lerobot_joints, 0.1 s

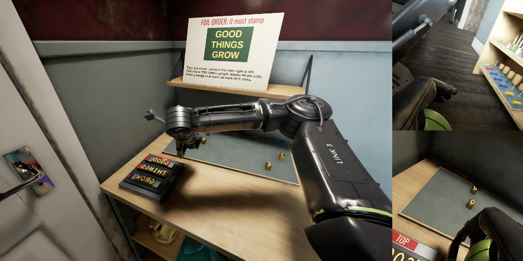R joints 109 40 -102 109 66 -94 120, 525 -189 939, 15 13 -98, 66 -75 0, 9, tips 14 30 124, 17 62 125, 6 45 63, -10 43 56, -22 42 51. L joints 20 0 128 34 62 67 35, -62 381 401, -65 51 -56, 66 75 -7, 96, tips 15 12 123, 21 -106 124, 4 -106 125, -13 -107 122, -28 -104 102. Torso joints 306. Base. Head -26 31. Camera 102 -40 1298, 77 -38 -51, -44 -90 0
{"right_j1.pos": 108.9, "right_j2.pos": 39.9, "right_j3.pos": -101.7, "right_j4.pos": 108.9, "right_j5.pos": 66.0, "right_j6.pos": -93.7, "right_j7.pos": 119.9, "right_grip.pos": 9, "right_thumb_x.pos": 14.4, "right_thumb_y.pos": 29.9, "right_thumb_z.pos": 124.0, "right_index_x.pos": 16.6, "right_index_y.pos": 62.5, "right_index_z.pos": 125.4, "right_middle_x.pos": 6.5, "right_middle_y.pos": 45.2, "right_middle_z.pos": 62.8, "right_ring_x.pos": -10.3, "right_ring_y.pos": 43.1, "right_ring_z.pos": 56.1, "right_little_x.pos": -22.0, "right_little_y.pos": 41.7, "right_little_z.pos": 51.1, "left_j1.pos": 19.9, "left_j2.pos": 0.0, "left_j3.pos": 127.7, "left_j4.pos": 34.3, "left_j5.pos": 61.9, "left_j6.pos": 67.2, "left_j7.pos": 35.5, "left_grip.pos": 100, "left_thumb_x.pos": 15.0, "left_thumb_y.pos": 12.0, "left_thumb_z.pos": 123.1, "left_index_x.pos": 21.1, "left_index_y.pos": -105.7, "left_index_z.pos": 124.2, "left_middle_x.pos": 4.0, "left_middle_y.pos": -106.2, "left_middle_z.pos": 125.3, "left_ring_x.pos": -12.6, "left_ring_y.pos": -106.9, "left_ring_z.pos": 121.5, "left_little_x.pos": -28.2, "left_little_y.pos": -104.4, "left_little_z.pos": 102.2, "t1.pos": 305.7, "forward.pos": 0.0, "left.pos": 0.0, "turn_left.pos": 0.0, "pan.pos": -25.9, "tilt.pos": 30.7}

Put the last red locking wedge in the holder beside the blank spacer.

{"right_j1.pos": 108.7, "right_j2.pos": 30.6, "right_j3.pos": -101.0, "right_j4.pos": 104.3, "right_j5.pos": 68.0, "right_j6.pos": -94.8, "right_j7.pos": 124.0, "right_grip.pos": 0, "right_thumb_x.pos": 16.7, "right_thumb_y.pos": 49.0, "right_thumb_z.pos": 117.0, "right_index_x.pos": 18.8, "right_index_y.pos": 42.5, "right_index_z.pos": 117.5, "right_middle_x.pos": 6.4, "right_middle_y.pos": 45.2, "right_middle_z.pos": 62.8, "right_ring_x.pos": -10.5, "right_ring_y.pos": 43.4, "right_ring_z.pos": 56.0, "right_little_x.pos": -21.4, "right_little_y.pos": 41.2, "right_little_z.pos": 51.6, "left_j1.pos": 20.3, "left_j2.pos": -0.3, "left_j3.pos": 127.8, "left_j4.pos": 35.3, "left_j5.pos": 62.0, "left_j6.pos": 66.9, "left_j7.pos": 35.0, "left_grip.pos": 100, "left_thumb_x.pos": 15.0, "left_thumb_y.pos": 12.0, "left_thumb_z.pos": 123.1, "left_index_x.pos": 21.1, "left_index_y.pos": -105.6, "left_index_z.pos": 124.2, "left_middle_x.pos": 4.0, "left_middle_y.pos": -106.2, "left_middle_z.pos": 125.3, "left_ring_x.pos": -12.6, "left_ring_y.pos": -106.9, "left_ring_z.pos": 121.5, "left_little_x.pos": -28.2, "left_little_y.pos": -104.4, "left_little_z.pos": 102.2, "t1.pos": 304.3, "forward.pos": 0.0, "left.pos": 0.0, "turn_left.pos": 0.0, "pan.pos": -25.9, "tilt.pos": 30.7}
